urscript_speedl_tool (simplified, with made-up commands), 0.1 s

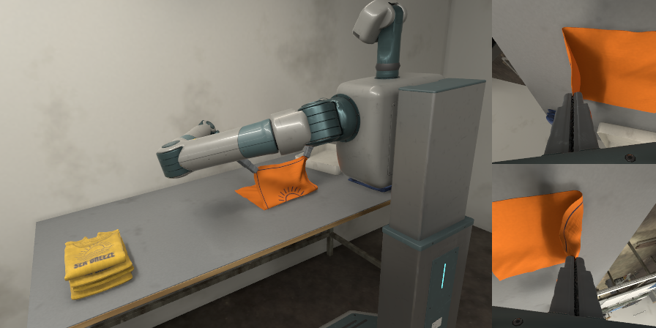R 235 508 1454, -41 70 -59, 45 -41 -80, 2. L -5 508 1317, 71 70 3, -44 41 80, 2. Base. Camera 665, -3 34 94, 100 8 0

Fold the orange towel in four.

right: speedl(in_tool([-0.008, -0.118, 0.006, 0.00, 0.00, 0.00]), a=5)
right: rq_move(255)
left: speedl(in_tool([0.010, 0.122, -0.004, 0.01, 0.03, 0.01]), a=5)
left: rq_move(255)
set_base([0.000, 0.000, 0.00])
